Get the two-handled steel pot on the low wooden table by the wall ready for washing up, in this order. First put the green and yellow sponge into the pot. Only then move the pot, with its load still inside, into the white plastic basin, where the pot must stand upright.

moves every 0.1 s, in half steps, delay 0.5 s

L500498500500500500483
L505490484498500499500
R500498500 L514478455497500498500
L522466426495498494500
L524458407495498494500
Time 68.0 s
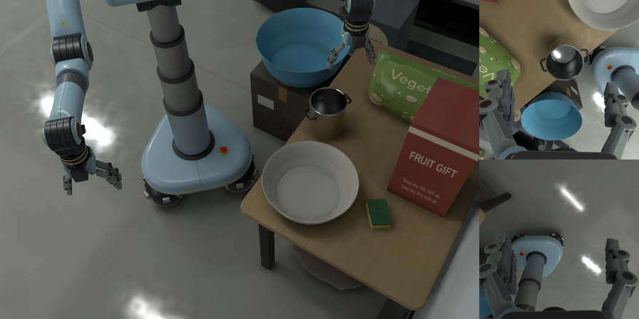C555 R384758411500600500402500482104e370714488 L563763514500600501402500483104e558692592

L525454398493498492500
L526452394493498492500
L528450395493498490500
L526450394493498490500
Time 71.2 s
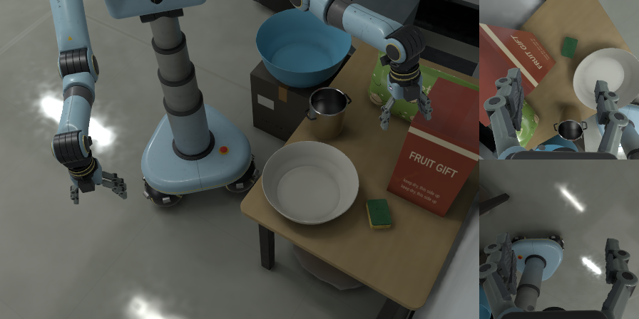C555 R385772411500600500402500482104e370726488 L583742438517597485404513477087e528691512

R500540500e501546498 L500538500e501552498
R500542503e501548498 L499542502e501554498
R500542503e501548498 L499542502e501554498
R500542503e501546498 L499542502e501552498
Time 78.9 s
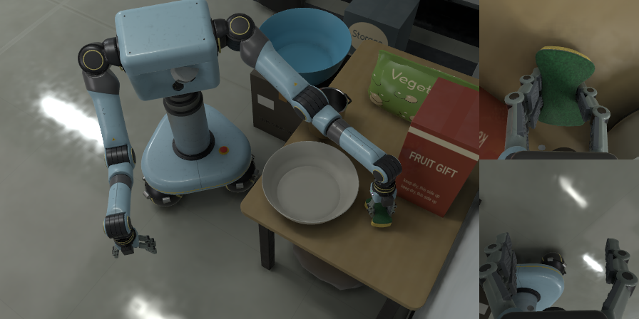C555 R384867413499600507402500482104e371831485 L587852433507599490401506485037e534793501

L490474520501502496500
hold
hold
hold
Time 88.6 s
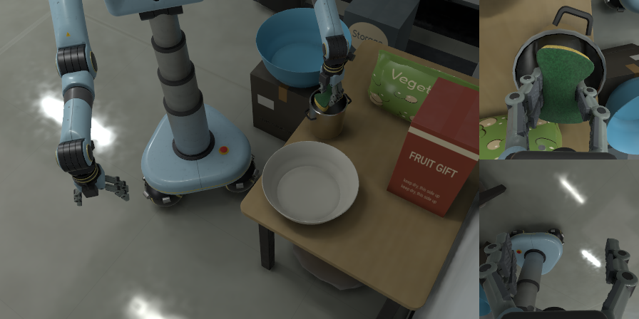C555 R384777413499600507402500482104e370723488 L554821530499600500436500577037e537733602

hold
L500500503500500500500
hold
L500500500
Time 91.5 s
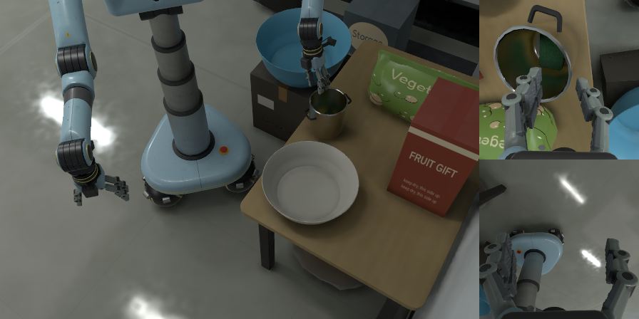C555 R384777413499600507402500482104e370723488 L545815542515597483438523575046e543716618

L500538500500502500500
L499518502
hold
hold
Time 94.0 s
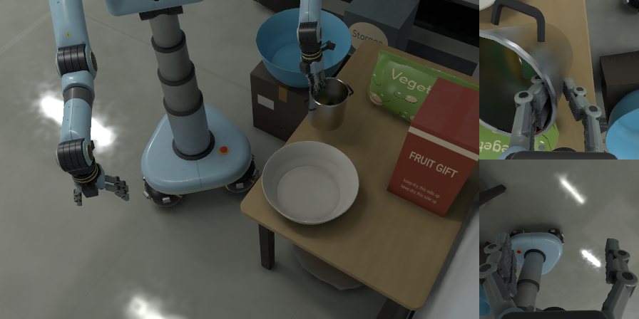C555 R384777413499600507402500482104e370723488 L543813536514598484438521576008e540721616

L461508384
L461520387
L463532391
L465548398497498498500
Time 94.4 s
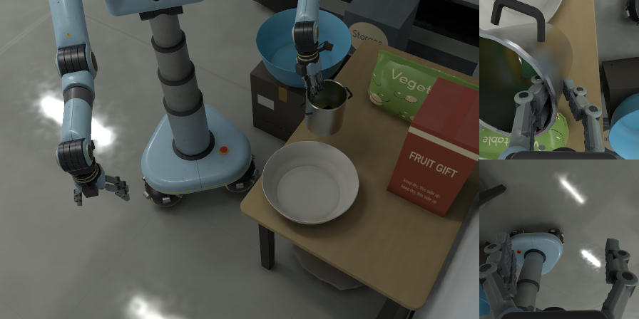C555 R384777413499600507402500482104e370723488 L537800518514598484438522575007e536733605

L468562407
L474574425
L481578443
L492574468
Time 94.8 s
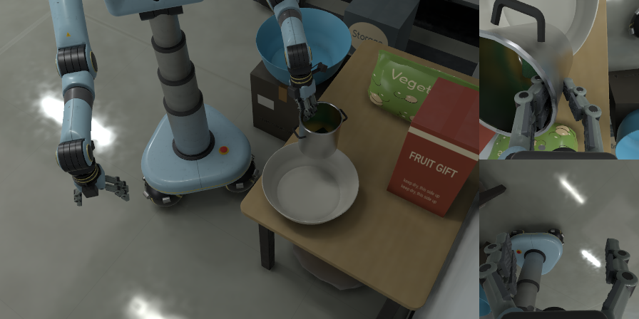C555 R384777413499600507402500482104e370723488 L529802495514598483438522575007e514754583

L497560488
L500534500
hold
hold
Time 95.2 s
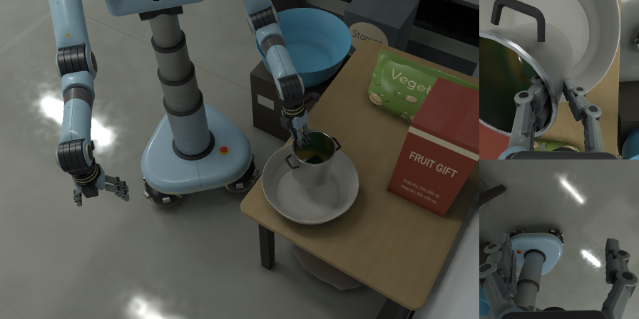C555 R384777413499600507402500482104e370723488 L523812477514598484437521575007e498758562

hold
L502498501
L502504501
L502516501
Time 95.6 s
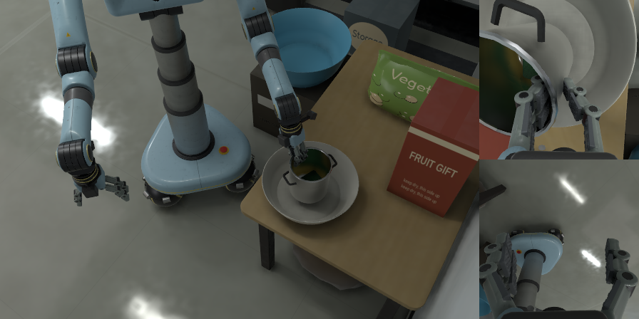C555 R384777413499600507402500482104e370723488 L521827471514598483437522575007e495757557

L502524501
L502526501498498499500
L502518501
hold
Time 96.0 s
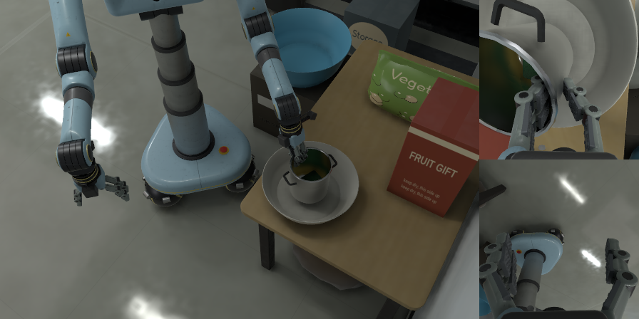C555 R384777413499600507402500482104e370723488 L521827471514597483437522575007e495757557

L498504503498500499538
hold
hold
hold
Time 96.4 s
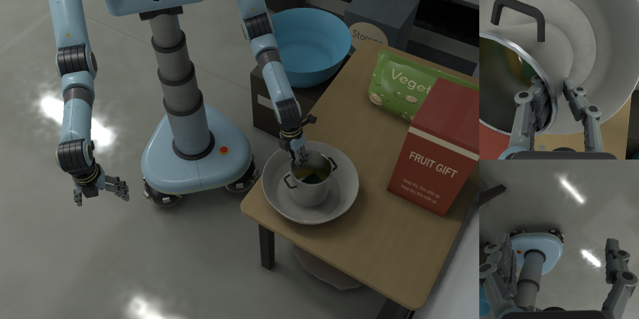C555 R384777413499600507402500482104e370723488 L522832471515597483437522574007e495757556

hold
hold
L500482500
L500450500
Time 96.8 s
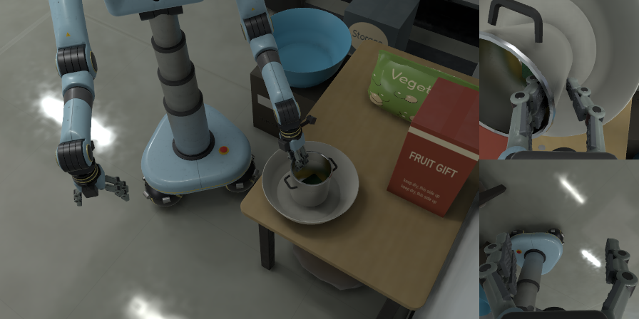C555 R384777413499600507402500482104e370723488 L522833471515597482437523574021e494757556

L500416503500500500525
L501394506
L499386514
L496386528
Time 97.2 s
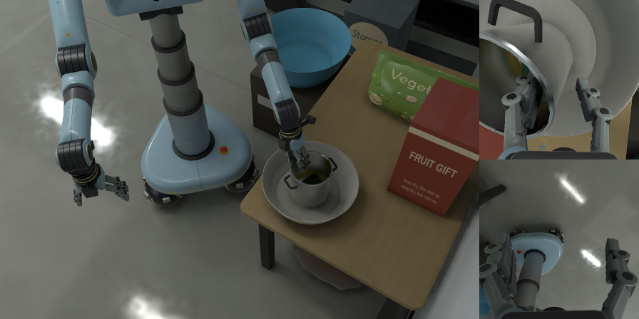C555 R384777413499600507402500482104e370723488 L522833471515597482437523574046e494757556

L493400535
L494422534
L496450522
L500476510
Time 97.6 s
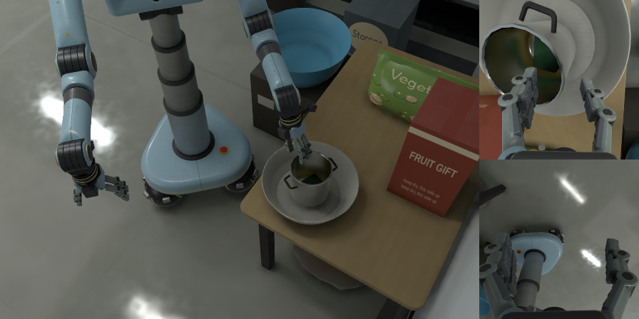C555 R384777413499600507402500482104e370723488 L522816472515597482437524574062e496758559

hold
hold
hold
hold
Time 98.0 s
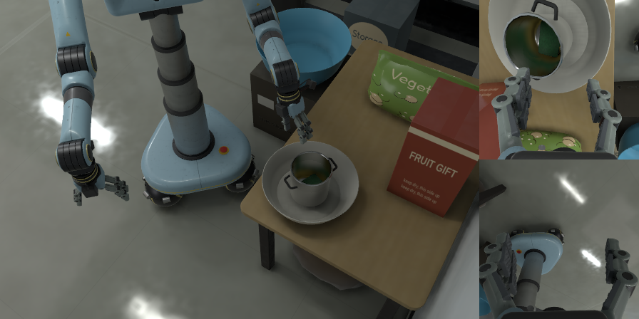C555 R384777413499600507402500482104e370723488 L520797478515597481437524574071e499758565

hold
hold
hold
hold
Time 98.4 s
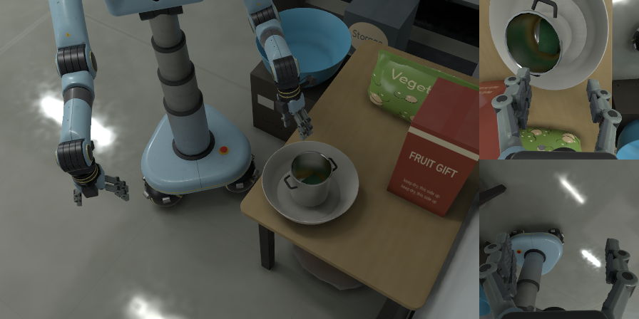C555 R384777413499600507402500482104e370723488 L520796478515597482437524574071e500758565

hold
hold
hold
hold
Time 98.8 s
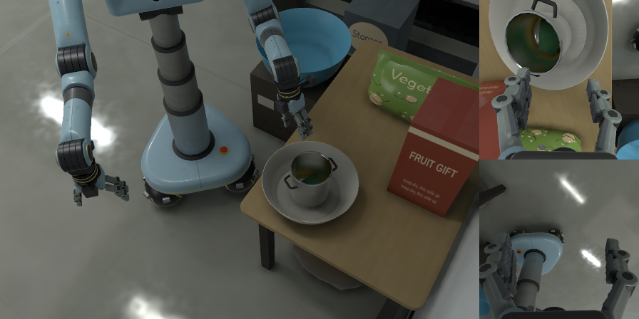C555 R384777413499600507402500482104e370723488 L520796479515597482437523574071e500758565

hold
hold
hold
hold
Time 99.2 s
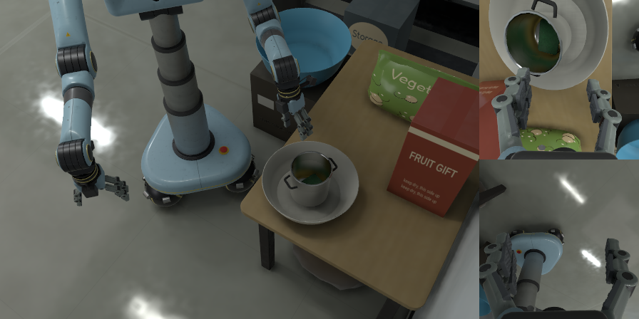C555 R384777413499600507402500482104e370723488 L520796478515597482437523574071e500758565

done
